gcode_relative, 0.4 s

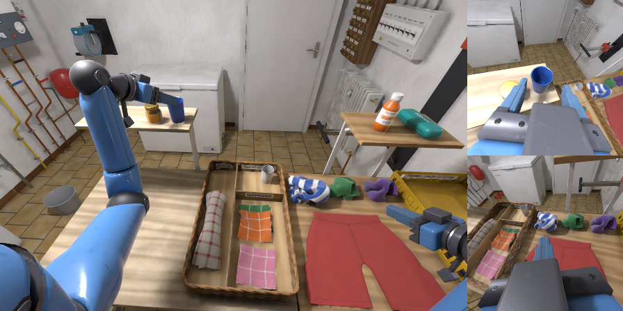R 512 -333 287, 75 43 -50, 50 -86 0, 0. L 658 370 471, 80 -22 -55, -26 -96 0, 71. Base. Head 13 41. Camera 113 18 761, 73 16 -66, 22 -98 0

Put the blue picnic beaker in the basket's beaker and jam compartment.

T1 G91 G1 X0.0 Y0.0 Z0.0 A0.0 B0.0 C0.0 S3.0
T2 G91 G1 X3.3 Y8.5 Z1.0 A0.3 B1.4 C-0.2 S70.7
